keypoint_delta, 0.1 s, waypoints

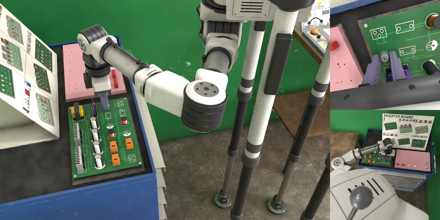R -197 741 798, 0 100 0, 23 0 -97, 20. Base. Camera 1732, -1 70 72, 100 2 0

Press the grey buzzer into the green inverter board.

R500500500499500504501500495 B500500500
